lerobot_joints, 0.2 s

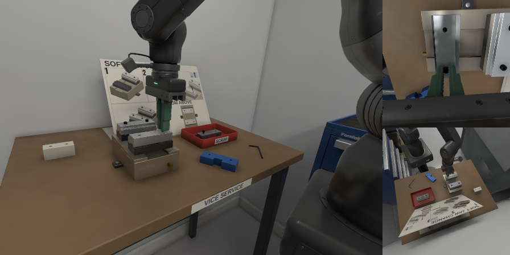R joints -23 34 97 0 49 -59, 492 113 114, 1 0 -100, 99 -13 1, 9. Torso joints 498. Camera 133 419 265, 62 -72 -31, -74 -67 7
{"j1.pos": -23.2, "j2.pos": 34.3, "j3.pos": 96.8, "j4.pos": -0.4, "j5.pos": 48.7, "j6.pos": -59.1, "grip.pos": 8, "t1.pos": 497.9}

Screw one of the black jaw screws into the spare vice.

{"j1.pos": -23.2, "j2.pos": 34.3, "j3.pos": 96.8, "j4.pos": -0.1, "j5.pos": 48.9, "j6.pos": -31.2, "grip.pos": 0, "t1.pos": 497.8}
